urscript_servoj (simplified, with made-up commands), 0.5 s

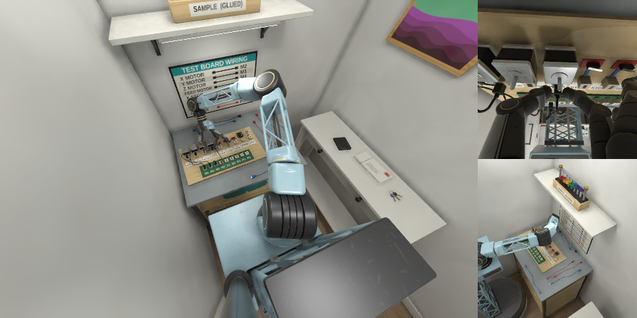R joints 25 77 59 83 133 -88 -48, 658 111 59, -58 -3 -82, 3 -100 2, 19, tips 0 -22 176, 30 118 163, 0 20 178, -30 120 161. Torso joints 613. Base. Camera 5 178 900, 50 -20 -84, -37 -93 0
servoj([0.4290, 1.3501, 1.0308, 1.4504, 2.3266, -1.5331, -0.8345])
rq_move(223)
set_thumb([0.000, -0.022, 0.176])
set_index([0.030, 0.118, 0.163])
set_middle([0.000, 0.020, 0.178])
set_ring([-0.030, 0.120, 0.161])
set_torso([0.613])
set_base([0.000, 0.000, 0.0000])

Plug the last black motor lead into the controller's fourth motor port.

servoj([0.4247, 1.3250, 1.0491, 1.4245, 2.3480, -1.5734, -0.8442])
rq_move(213)
set_thumb([0.000, -0.026, 0.176])
set_index([0.030, 0.124, 0.157])
set_middle([0.000, 0.023, 0.178])
set_ring([-0.030, 0.124, 0.157])
set_base([0.000, 0.000, -0.0001])
